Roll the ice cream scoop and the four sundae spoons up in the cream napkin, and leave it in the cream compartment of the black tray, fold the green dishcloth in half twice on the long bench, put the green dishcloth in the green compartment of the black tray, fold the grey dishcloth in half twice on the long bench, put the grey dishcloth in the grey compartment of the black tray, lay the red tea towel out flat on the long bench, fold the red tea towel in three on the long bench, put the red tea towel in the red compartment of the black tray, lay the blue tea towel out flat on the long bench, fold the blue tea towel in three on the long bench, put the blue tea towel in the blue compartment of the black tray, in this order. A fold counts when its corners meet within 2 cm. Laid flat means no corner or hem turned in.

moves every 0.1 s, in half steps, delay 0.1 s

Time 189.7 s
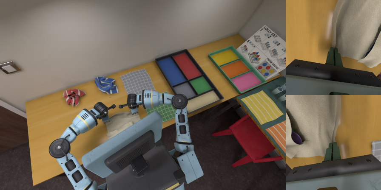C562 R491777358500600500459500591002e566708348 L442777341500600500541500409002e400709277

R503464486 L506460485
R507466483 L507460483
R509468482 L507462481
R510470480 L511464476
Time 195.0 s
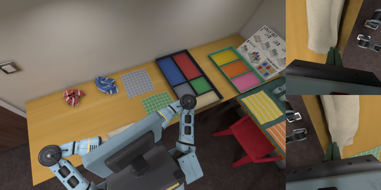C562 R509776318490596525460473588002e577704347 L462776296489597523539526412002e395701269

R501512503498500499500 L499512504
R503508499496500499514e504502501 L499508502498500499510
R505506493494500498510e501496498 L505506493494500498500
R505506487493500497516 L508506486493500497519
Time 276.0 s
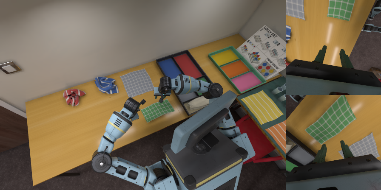C562 R540744374497600505400497497045e618700365 L490737335496600509541510409043e458699264

hold
hold
R500500500
hold
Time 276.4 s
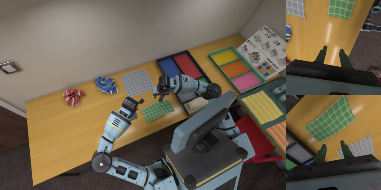C562 R539743375498600505400498493045e616700365 L489735335497600508541509409040e458699263

hold
B496501500
B484505500
B469509499
B459513499
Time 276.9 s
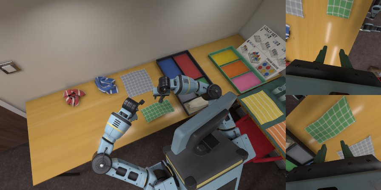C562 R540744371498600505400498493045e617700362 L490736332497600507541508409040e458699261

R501494492 B456514499
B463512500
B477507500
hold
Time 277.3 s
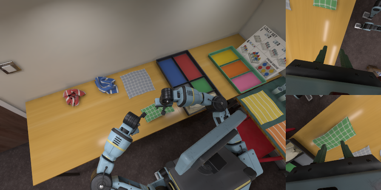C562 R542743351498600506400498493045e619700343 L492735312497600509541509409040e460699243

hold
hold
hold
hold
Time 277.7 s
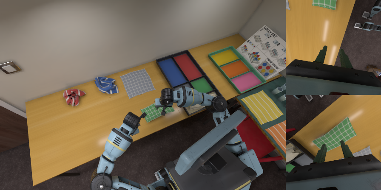C562 R542744352498600505400498493045e619700342 L492736313497600508541509409040e460699241

hold
hold
R500512506500496500500
R498524510498490499500
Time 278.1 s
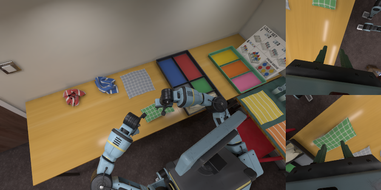C562 R542743352498600505400498493045e619700342 L492736313497600508541509409040e460699241

R498538516498486499500
R498548521498482499500
R500554522496480499500
R498552521496480499500
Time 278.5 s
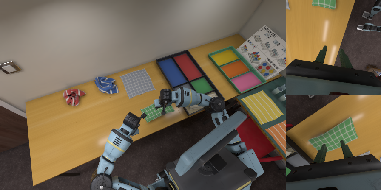C562 R542752356498600503402498481045e619705343 L492736312497600508541509409040e460699241

R500552522499480497500
R500552522499480497500
R501554520496480499500
R501558515496482499500
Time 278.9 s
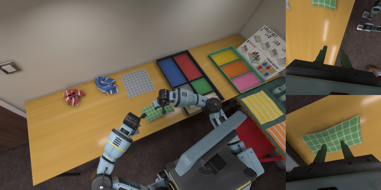C562 R542764360499600501406500466045e618712345 L492735312497600508541509409040e460699241

R499560513498486499500
R498558512500492500500
R499548508
R499534504502498501500
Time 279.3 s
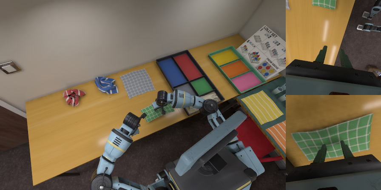C562 R542777363500600499409500458045e617720345 L492736312497600508541509409040e460699241

R500516500
R500506500500500500500
R500502500
hold
hold
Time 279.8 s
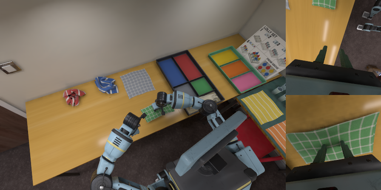C562 R541780363500600500409500458045e617722345 L492735312497600508541509409040e460699241

R500504500
hold
hold
R500506500500500500494
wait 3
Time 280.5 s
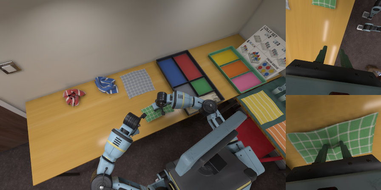C562 R541780363500600500409500458040e617722345 L492735312497600508541509409040e460699241

R500506500500500500493
hold
hold
hold
R500506500498500499493
